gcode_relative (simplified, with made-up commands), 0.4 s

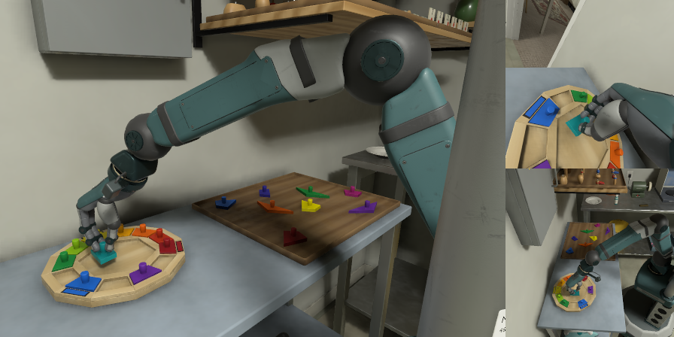R 376 514 59, 0 -1 -100, 54 84 -1, 6, tips 15 35 124, 24 57 125, 7 55 126. Base. Camera -216 356 367, 94 -20 -28, -20 -98 1

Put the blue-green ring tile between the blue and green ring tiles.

G91 G1 X-30.3 Y54.0 Z-1.0 A0.5 B-1.4 C6.4 S0.0
